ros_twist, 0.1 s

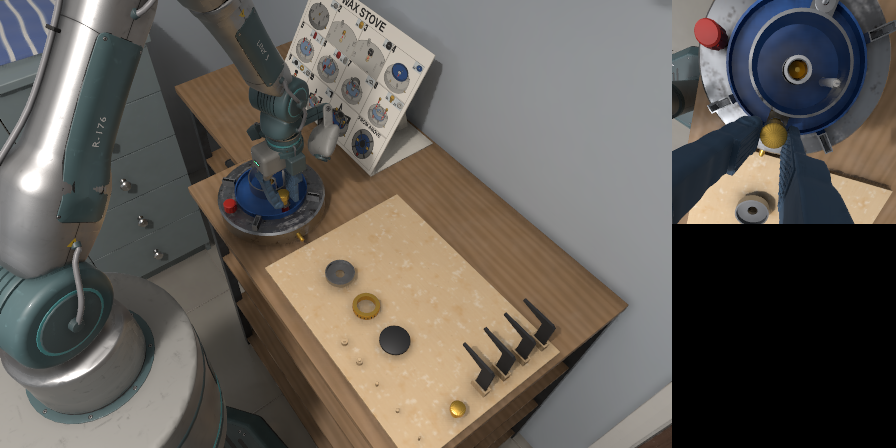R 488 119 96, 1 1 -100, 99 -12 0, 23. Camera 70 -460 893, 43 45 -78, 72 -69 -1

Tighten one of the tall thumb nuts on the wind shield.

twist: {linear: {x: -0.008, y: -0.002, z: 0.000}, angular: {x: 0.00, y: 0.00, z: -0.31}}
gripper: {position: 0.014}
